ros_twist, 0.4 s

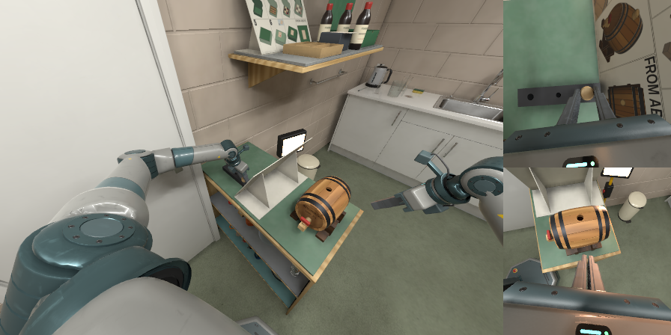R 628 -112 283, 26 37 -89, 82 -58 0, 4. L 663 459 59, 33 -6 -94, -17 -99 0, 33. Base. Camera 126 48 739, 62 42 -66, 56 -83 0

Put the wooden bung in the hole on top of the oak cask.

right_twist: {linear: {x: 0.000, y: 0.000, z: 0.000}, angular: {x: 0.00, y: 0.00, z: 0.00}}
right_gripper: {position: 0.007}
left_twist: {linear: {x: 0.000, y: -0.001, z: 0.025}, angular: {x: 0.00, y: 0.00, z: 0.00}}
left_gripper: {position: 0.000}
cmd_vel: {linear: {x: 0.000, y: 0.000}, angular: {z: 0.000}}
